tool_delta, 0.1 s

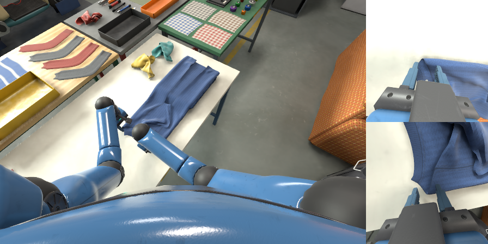R -162 831 299, 2 100 9, 58 -9 81, 44. L -328 832 422, 7 100 5, 57 -8 82, 44. Base. Head 0 62. Camera 1666, 0 88 47, 100 0 0

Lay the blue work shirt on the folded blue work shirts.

R499498508500500499500 L502496508499501500500 B500500500
